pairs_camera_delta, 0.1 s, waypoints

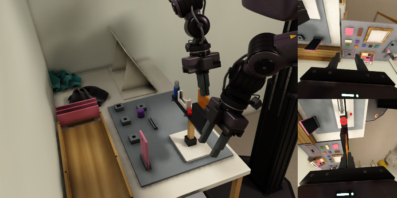R 180 -22 851, 17 96 24, 94 -23 25, 2. L 161 125 708, -34 85 40, 34 51 -79, 48. Base. Camera 777, -6 -83 -56

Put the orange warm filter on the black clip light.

R: position x=+2 y=+8 z=+3 rotation rx=+0.9 ry=-0.3 rz=+0.3 grip=-2 | L: position x=+0 y=-1 z=+0 rotation rx=+0.0 ry=+0.1 rz=-0.1 | base forward=+0 left=+1 turn_left=+0.0
